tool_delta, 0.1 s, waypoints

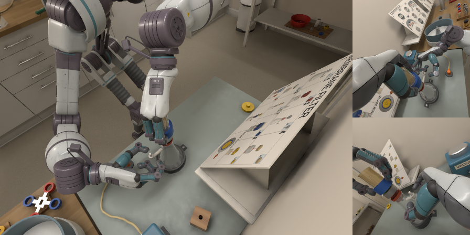R -121 564 269, 69 26 67, 70 -1 -72, 28, tips 24 24 133, 25 91 135, 8 54 92. L -87 455 308, 0 100 0, 12 0 99, 51, tips 22 -22 153, 30 -93 154, 6 -94 155. Camera 1525, -7 80 59, 100 9 0

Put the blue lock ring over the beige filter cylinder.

R500500500500500500499t500500500i500501501m500500500 L500500504500500500485t501483497i499511498m500505499
